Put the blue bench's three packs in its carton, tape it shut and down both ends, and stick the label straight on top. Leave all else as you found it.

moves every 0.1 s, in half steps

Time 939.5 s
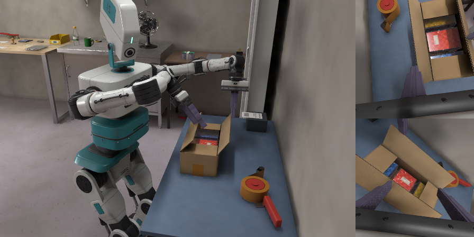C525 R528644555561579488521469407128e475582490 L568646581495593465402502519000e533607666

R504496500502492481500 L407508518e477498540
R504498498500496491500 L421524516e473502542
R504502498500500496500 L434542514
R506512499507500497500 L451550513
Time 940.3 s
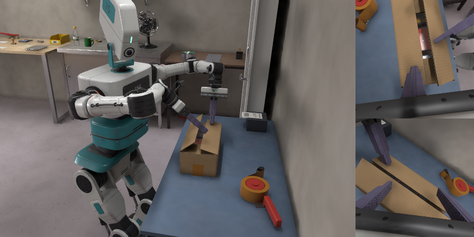C525 R530650556571570505523484404128e472591479 L545658586493594466402500520000e525609678

R512540516521502488500e501544488
R512536521517500485500e504544494
R513534523515500486500
R511532519514502487500
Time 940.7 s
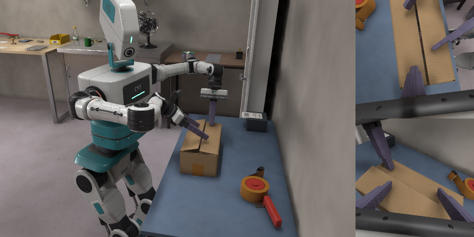C525 R532656561578561515522497402128e472602477 L545659586493594467402500520000e525609678

R510526515511502490500
R505518506
hold
hold
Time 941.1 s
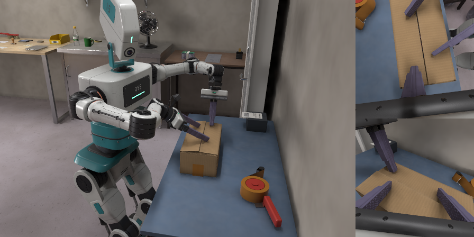C525 R533658563581555519522501402128e473607477 L545660586493594467402499520000e525609678

hold
R502496495 L503478507
R502478495 L506454517
R502464495498500501500 L506432522
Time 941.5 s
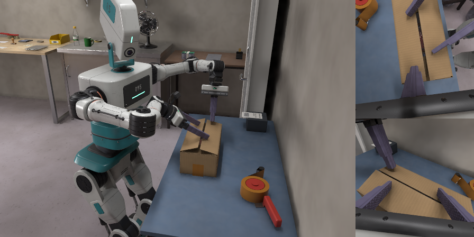C525 R533654563581556519522501402128e472605477 L546653589493594467402500520000e524608679

R504456494498498501500e492462497 L503424521
R507440497496490506500e482442486 L504432513
R506426504495480509500e471436476 L503448505
R503430505497480508500e472448478 L500470500
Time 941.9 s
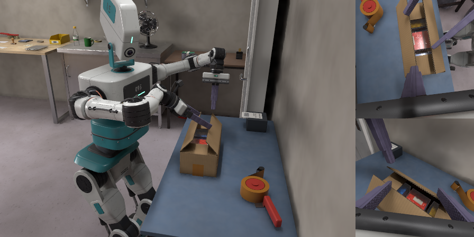C525 R533641564576560526532500405128e468595474 L547640591493594467402500520000e525605678

R502448504499484507500e477464484
R502472504499490503500e487480491
Re496490500 L500502500
R500500500500500500500
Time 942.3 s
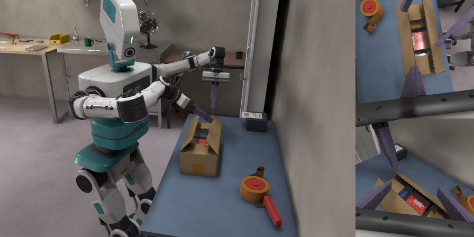C525 R533636564573561530538500407128e465589472 L546639591493594467402500520000e525604678

hold
hold
B501500501
B507500510
B518500527
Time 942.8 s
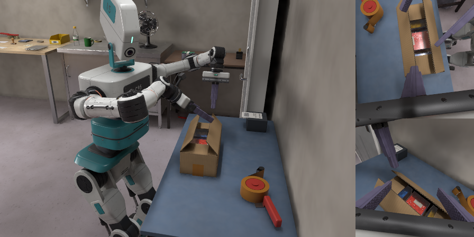C525 R534636565573561531539500408128e467589472 L547639592493594467402500519000e525604678

L503502501 B529501544
B537502555
R504502503 B541502560
L501500502 B539502557
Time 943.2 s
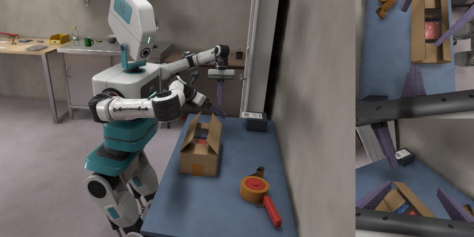C525 R550636576567561542553500415128e498589474 L558639605499594466400500504000e522604687

B532502548
L498500501 B522501533
R496498500 B509500515
R496498495 L498498496
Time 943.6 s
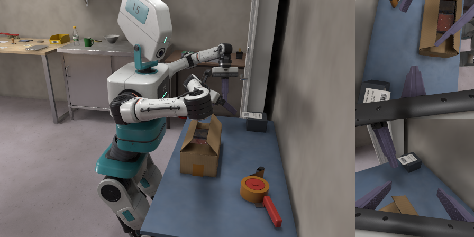C525 R559636586562562549561501421128e518589478 L565640615502594466400499493000e520604692

hold
hold
hold
hold
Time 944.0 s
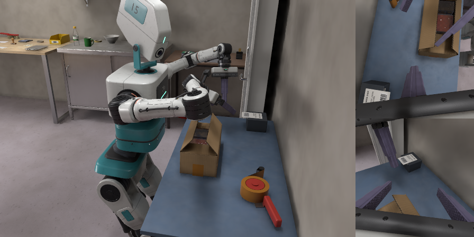C525 R558636585562561548561500421128e517589477 L564639614502594466400499493000e520604692

hold
R506502475496494502460
R513504447491488504460
R520504422487484506460
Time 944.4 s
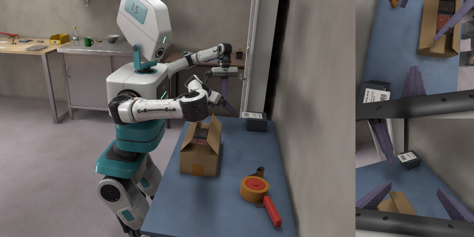C525 R560636579559564549565499424128e514589471 L564639614502594466400500493000e520604692

R524506406484480508500
R525506399482476509460
R525506399482476509460
R524508398482478509468
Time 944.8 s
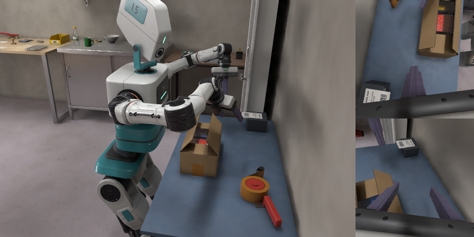C525 R565638558547573549576494436078e502590456 L564639614502594466400500493000e520604692

R524508398482478509500e463508464
R524508398481476507500
R524506398481476507500
R524508398482476509500
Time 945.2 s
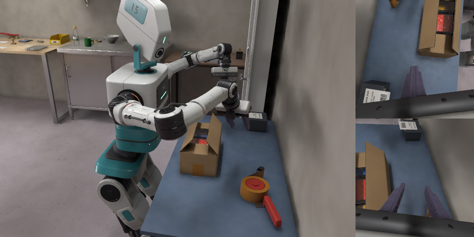C525 R570639535534582546587492451056e496593450 L564639614502594466400500493000e520605692

R524506398481476507500
R524508398481478507500
R526506397481478507500
R526506397479476508500
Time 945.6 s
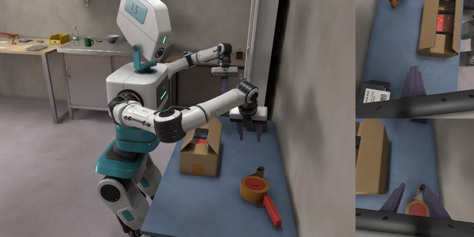C525 R575640512521589540594492468056e496595450 L564639614502594466400500493000e520604692

R525506395479476508500
R527506394479478508500
R527508394479478508500
R526516397481478507500
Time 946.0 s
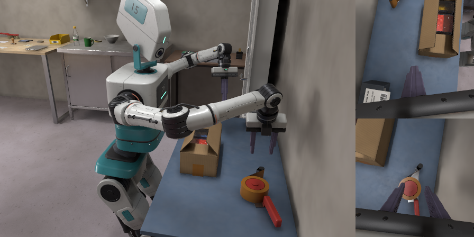C525 R581642489509595531599495486056e502593455 L564639614502594466400500493000e520604692

R525532404481478507500
R521560423481482507500
R514580447485484505500
R510576466487488502500
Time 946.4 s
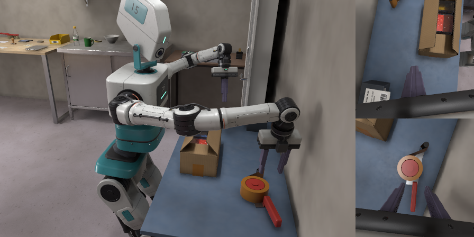C525 R585653472500598521600500502056e510597463 L564639614502594466400500493000e520604692

R506556480491494500500
R502530490
hold
hold
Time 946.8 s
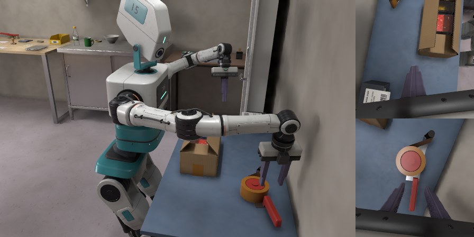C525 R585661470499598518600500504056e511600463 L564639614502594466400500493000e520604692

hold
hold
R503524501
R504552505500498500500
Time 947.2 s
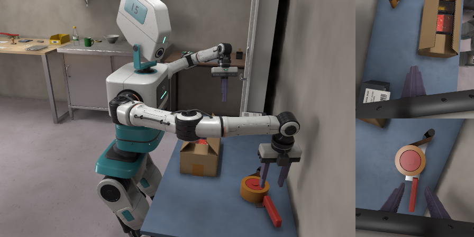C525 R586664470500598517600500504056e511601463 L564639614502594466400500493000e520604692

R503572505e503524501
R503578505
R502572504
R501564502500498500500
